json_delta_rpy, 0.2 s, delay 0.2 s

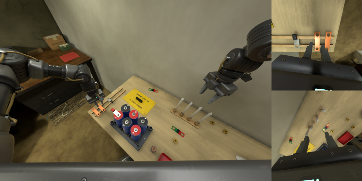R 406 -371 298, 0 0 -100, -98 -18 0, 54. L 502 272 84, 0 0 -100, -61 79 0, 27. Base. Camera 128 -1 678, 65 -1 -76, -1 -100 0

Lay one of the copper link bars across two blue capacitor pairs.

{"left": {"position": {"x": 1.5, "y": 0.7, "z": -1.3}, "rotation": {"roll": 0.0, "pitch": -0.3, "yaw": 0.5}}}
